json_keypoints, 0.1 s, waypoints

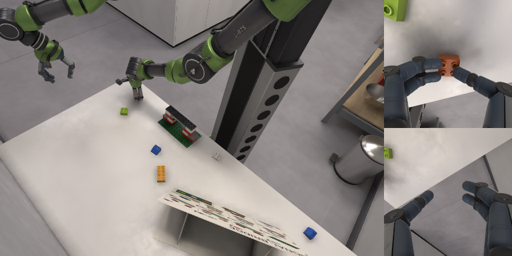R 646 -228 963, -1 0 -100, 100 1 -1, 46, tips 0 -33 146, 12 31 146, -12 31 146. L 360 -234 779, 0 0 -100, 3 -100 0, 15, tips 0 15 128, 12 -17 131, -12 -17 131. Base. Camera 464 594 1629, -28 -53 -80, -94 34 11
{"right": {"points": [647.1, -227.3, 1082.8, 612.6, -228.0, 963.2, 679.0, -227.4, 962.4], "thumb": [0.0, -32.6, 145.6], "index": [11.5, 30.9, 146.5], "middle": [-11.5, 30.9, 146.5]}, "left": {"points": [359.5, -233.8, 898.8, 360.5, -251.3, 778.8, 359.4, -216.2, 778.8], "thumb": [0.0, 15.3, 128.3], "index": [11.5, -16.8, 130.9], "middle": [-11.5, -17.0, 130.5]}, "base": [0.0, 0.0, 0.000]}

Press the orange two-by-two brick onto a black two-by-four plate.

{"right": {"points": [647.3, -225.7, 1083.2, 612.6, -227.1, 963.7, 678.9, -226.5, 962.8], "thumb": [0.0, -32.5, 144.9], "index": [11.5, 30.4, 146.2], "middle": [-11.5, 30.4, 146.2]}, "left": {"points": [353.7, -225.4, 940.5, 353.9, -234.8, 820.5, 353.4, -214.7, 820.6], "thumb": [0.0, 11.5, 126.5], "index": [11.5, -12.2, 128.8], "middle": [-11.5, -13.8, 129.2]}, "base": [0.2, 0.5, 0.001]}
